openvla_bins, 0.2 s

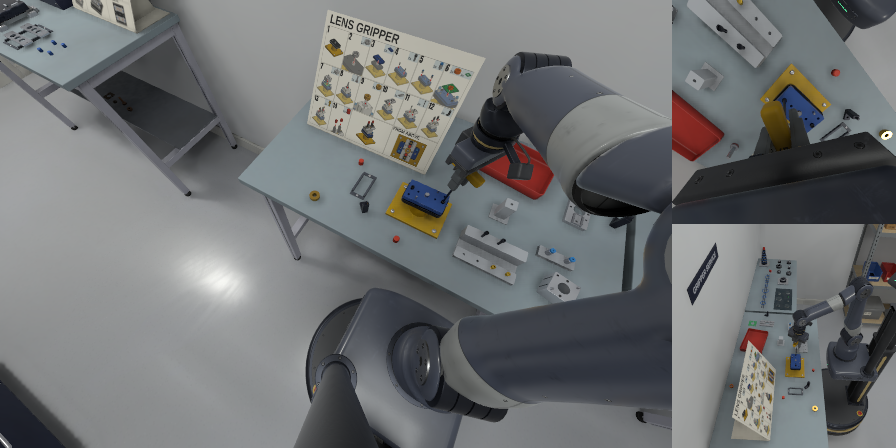R 267 -92 542, 1 45 89, -87 44 -21, 17. Base. Head 30 64. Camera 611, 0 -44 -90

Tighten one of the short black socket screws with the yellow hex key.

127 127 126 129 104 76 0 128 128 128 128 128
